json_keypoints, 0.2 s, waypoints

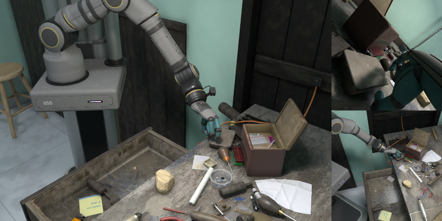R 337 481 20, 35 12 -93, 88 29 37, 30, tips 13 10 91, 13 69 92, 5 37 62. Camera 1094 343 578, -86 0 -52, 2 100 -3
{"arm": {"points": [294.9, 466.2, 131.3, 315.2, 473.4, 10.7, 359.2, 487.6, 29.2], "thumb": [13.0, 10.2, 91.0], "index": [12.8, 68.7, 91.5], "middle": [5.4, 36.6, 62.5]}}

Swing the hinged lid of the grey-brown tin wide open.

{"arm": {"points": [299.8, 472.0, 128.2, 320.1, 479.5, 7.6, 364.2, 493.8, 26.3], "thumb": [12.9, 10.0, 90.9], "index": [12.5, 68.8, 91.5], "middle": [4.7, 36.6, 61.8]}}
